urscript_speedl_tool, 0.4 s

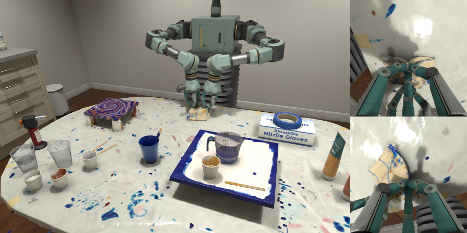R 75 540 1147, 6 100 -3, -16 4 99, 1, tips 0 -9 146, 6 4 147, -9 4 146. L 157 539 1116, -12 99 4, 16 6 -99, 3, tips 0 7 147, 8 -7 147, -9 -7 148. Camera 1336, -2 47 88, 100 4 0

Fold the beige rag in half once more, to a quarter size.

speedl(in_tool([0.094, -0.034, -0.116, 0.64, 0.52, 0.47]), a=5) # right
rq_move(207) # right
set_thumb([0.000, 0.000, 0.000]) # right
set_index([0.000, 0.000, 0.000]) # right
set_middle([0.000, 0.000, 0.000]) # right
speedl(in_tool([-0.140, 0.056, -0.099, -0.54, -0.47, 0.59]), a=5) # left
rq_move(205) # left
set_thumb([0.000, 0.000, 0.000]) # left
set_index([0.000, 0.000, 0.000]) # left
set_middle([0.000, 0.000, 0.000]) # left
